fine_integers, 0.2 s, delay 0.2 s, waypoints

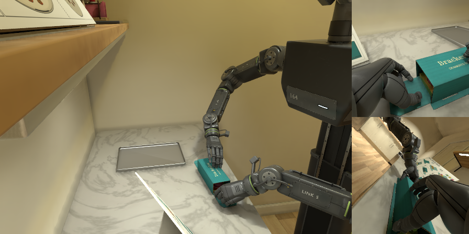R 347 -178 862, 23 40 -89, 21 87 44, 70, tips 15 -1 105, 18 82 105, 3 81 105, -10 82 102, -23 82 89. L 393 -37 831, -3 -58 -81, -100 7 -2, 15, tips 16 -21 103, 14 -62 104, 5 -37 61, -8 -34 54, -18 -33 49. Base. Camera 768 563 1408, -30 -88 -37, -94 33 -2
34663,-17810,86238,3826,28583,6489,7011,1459,-83,10466,1754,8239,10489,303,8136,10485,-1049,8228,10250,-2347,8211,8889,39283,-3674,83143,17942,-19345,5937,1548,1607,-2111,10312,1446,-6169,10440,536,-3668,6126,-799,-3395,5396,-1751,-3254,4922,0,0,0

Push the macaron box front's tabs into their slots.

34752,-17862,88650,3809,28614,6425,7931,1251,-615,10457,1752,8549,10503,302,8526,10501,-1049,8628,10250,-2347,8511,8689,39109,-3694,82107,17911,-19387,5645,2205,1269,-1710,10401,1244,-6295,10529,538,-3671,6049,-802,-3400,5393,-1770,-3298,4880,-2,1,0
